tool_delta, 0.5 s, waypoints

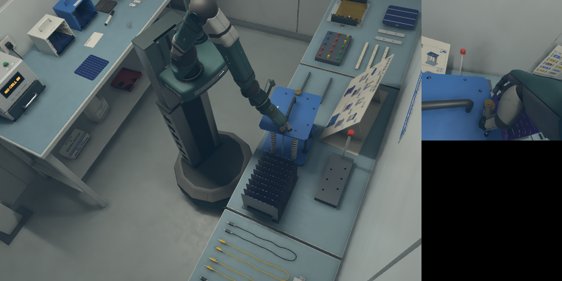R 109 1281 830, 28 95 15, 51 -1 -86, 23, tips 16 20 106, 17 73 107, 7 43 74. Base. Camera 1564, -14 85 52, 99 16 0

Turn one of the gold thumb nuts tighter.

R566444477504470437498t501501500i500500500m500500499 B500500500
